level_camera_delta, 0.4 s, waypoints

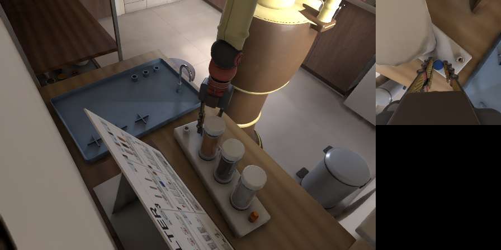R 115 647 520, -6 99 -15, -93 0 37, 28. Base. Camera 720, 6 77 64, 100 -8 0

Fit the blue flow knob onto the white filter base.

R499507500499500500491 B500500500
